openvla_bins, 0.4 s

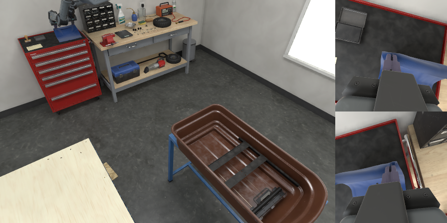R -1126 -1047 2545, -29 28 92, 86 -35 38, 4. L -1291 -972 2473, -34 32 88, 79 -41 45, 3. Base. Camera 2049, 0 -74 -68

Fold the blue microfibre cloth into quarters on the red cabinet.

122 137 147 133 124 130 8 119 136 150 139 122 134 0 128 128 128
